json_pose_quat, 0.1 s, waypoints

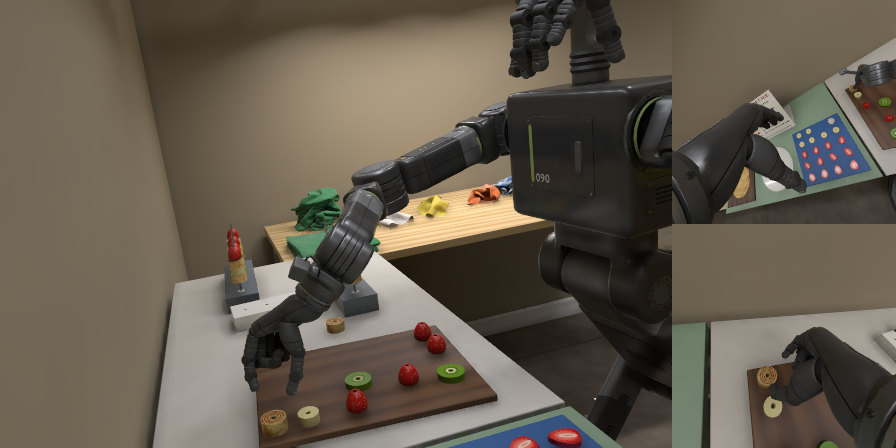R 653 29 74, 26 26 -93, 71 -71 0, 30, tips 15 15 124, 15 78 125, 6 43 74, -10 40 66, -22 39 59. L 363 329 483, 0 0 -100, -100 1 0, 96, tips 15 12 123, 21 -106 124, 4 -106 125, -13 -107 122, -28 -104 102. Base. Camera 785 761 480, -33 -91 -23, -92 37 -13
{"right": {"position": [0.653, 0.029, 0.074], "rotation": [0.072, -0.908, -0.375, -0.173], "gripper": 0.030, "thumb": [0.015, 0.015, 0.124], "index": [0.015, 0.078, 0.125], "middle": [0.006, 0.043, 0.074], "ring": [-0.010, 0.040, 0.066], "little": [-0.022, 0.039, 0.059]}, "left": {"position": [0.363, 0.329, 0.483], "rotation": [0.001, -0.705, 0.709, 0.001], "gripper": 0.096, "thumb": [0.015, 0.012, 0.123], "index": [0.021, -0.106, 0.124], "middle": [0.004, -0.106, 0.125], "ring": [-0.013, -0.107, 0.122], "little": [-0.028, -0.104, 0.102]}, "base": [0.000, 0.000, 0.000]}

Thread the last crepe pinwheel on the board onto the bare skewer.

{"right": {"position": [0.663, 0.044, 0.068], "rotation": [0.072, -0.907, -0.374, -0.176], "ring": [-0.010, 0.041, 0.066], "little": [-0.021, 0.039, 0.060]}, "left": {"rotation": [-0.001, -0.707, 0.707, 0.000]}}
